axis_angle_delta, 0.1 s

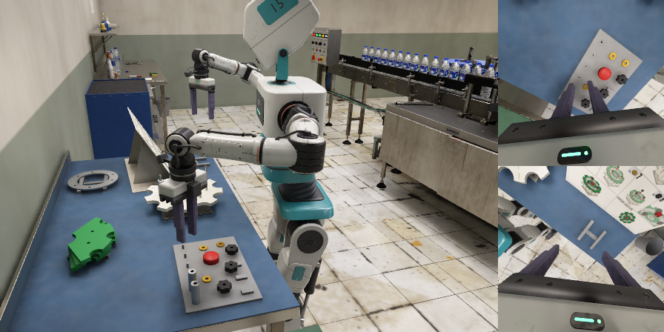R 360 -379 259, 0 0 -100, 66 -76 0, 108. L 396 465 144, 0 -1 -100, -63 -78 1, 34. Base. Camera 324 1375 699, -9 -92 -37, -100 10 1

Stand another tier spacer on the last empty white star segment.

right position: 0.0 0.0 0.0; rotation: -0.99 0.13 0.02 0.1
left position: -0.9 4.6 -2.4; rotation: 0.95 -0.16 -0.26 0.5
base: 0.0 0.0 0.0
